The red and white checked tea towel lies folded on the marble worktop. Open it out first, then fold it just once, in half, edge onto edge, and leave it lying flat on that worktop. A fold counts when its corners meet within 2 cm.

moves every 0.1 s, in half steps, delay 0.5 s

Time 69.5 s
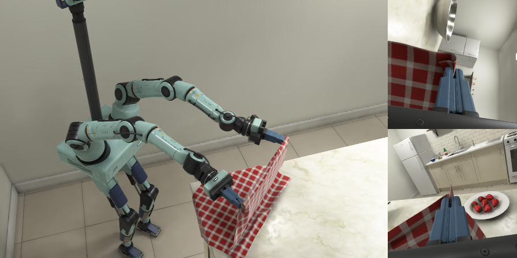C542 R529768454566508425425517436003e431760543 L578777537591516462515401494002e468759608

R415564544521500521500 L422552547527504564500
R421560540520500518500 L424548544525504559500
R442544528514500513500 L445536531520504543500
L468520520
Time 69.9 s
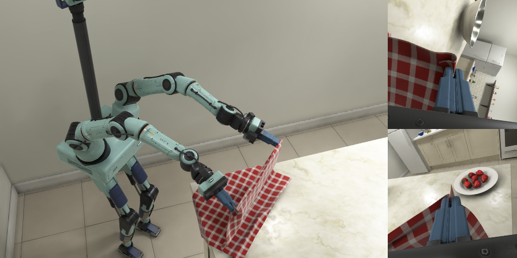C542 R523777458563530428423517439003e423750540 L573783540585540465537408485002e470756613

hold
hold
L501502503501498503500
hold
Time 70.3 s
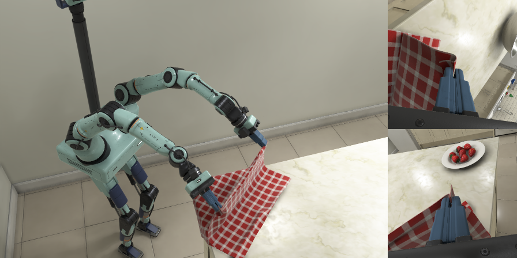C542 R510787465559546434421516441003e414740542 L561791547566570472564429472002e471754618

hold
hold
hold
hold
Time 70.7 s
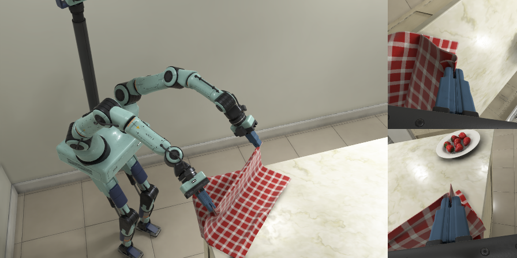C542 R507791467558550435421515441003e412737542 L557793549558577474571437468002e471754619

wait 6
R502490496 L504496502500500496500
R520454485495502496500 L521464492493498481500
R539410474489502490500 L540428481487496463500
R554374466483500485500 L550396473479496450500
R558356461480500482500 L554380470477496442500
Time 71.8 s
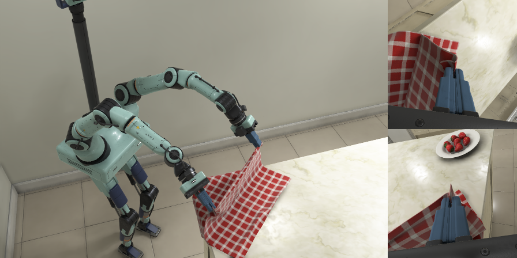C542 R506791467558550435421515441003e412737542 L557793549557578474571437469002e471754618

R553346463474500476500 L550370473477496442500
R544340468469500472500 L542362476477496442500
R532336475461502466500 L531354486477498445500
R519332483456502461500 L519348493480498449500
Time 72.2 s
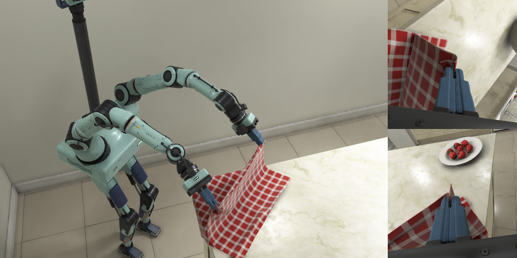C542 R510783465559546434421515441003e412738540 L560787547566569471564428472002e470753618

R505328494454500458500 L505344503483498452500
R495326502453500460500 L496340509483498456500e476470504
R480328510459500465500 L482338516486498464500
R471340515465500470500 L474348521489498472500
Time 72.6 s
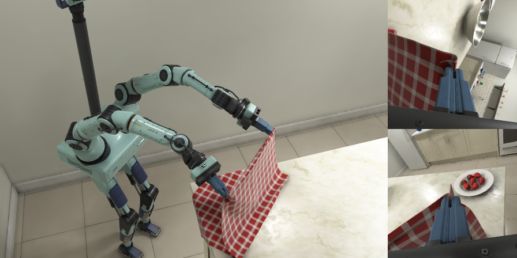C542 R519759460564529428423517438003e416743538 L568766543584541465538409484002e467749617

R472384511479500479500 L477388520493498481500
R485442504488500488500 L490444511496498489500
R510516487 L517516497497498492500
R536572475496502498500 L542574482497498492500
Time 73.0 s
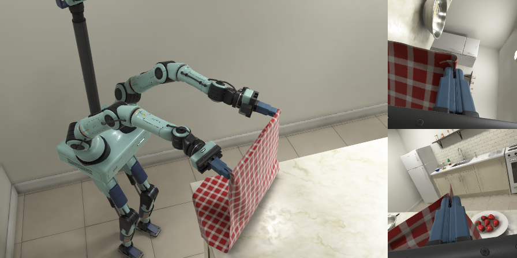C542 R520732459566496425427517434003e420743545 L568741542591515462514401494002e462744616

R549612466500502500500 L555614473497498492500
R550630464503502504500 L556632471
R544638468508500506500 L550638475
R537640473513500510500 L541640480500498500500
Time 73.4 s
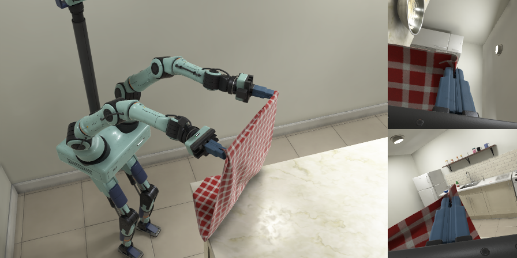C542 R517715461565480427429517432003e419741548 L565725544592504461504400499002e459740618

R528638478515500511500 L534638485502498505500
R520634481515500514500 L528632489503498508500
R510630487520500518500 L519624493506498516500
R499624493525502523500 L509616500509498522500
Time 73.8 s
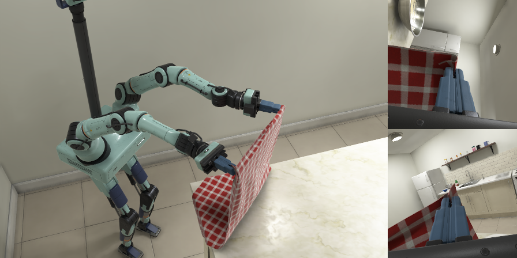C542 R525732457565480426428517432003e425749544 L573742540592500462500400500002e462746613

R487600498528502524500e493488501 L499592506511498528500e512512508
R480574506529502527500e479472492 L490566513512498530500
R474554508529500527500 L484544515512500530500
R464550514531500528500 L474540521516500536500
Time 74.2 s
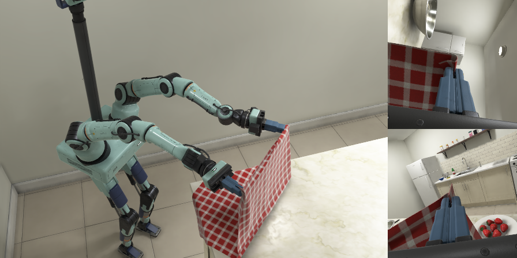C542 R530754454566490426428517433003e430758541 L578763537592503462503400499002e467756609

R451558523535500530500 L461544530521500545500
R438564533533500529500 L447552537523500555500
R427568541529500527500 L436556542526500561500
R422570543526500524500 L428556545527502564500
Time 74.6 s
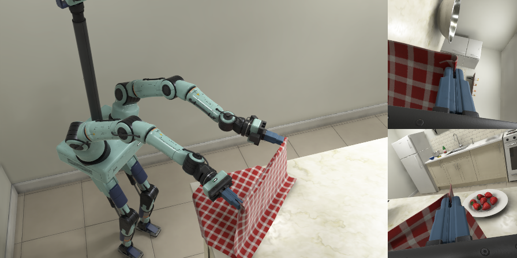C542 R529769454565510425425517437003e430759542 L577778537591518463517402493002e469759609

R420570542525500523500 L423556545527504564500
R435556533518500518500 L437544539522504551500
R459534520 L459528525514502531500
R480514508
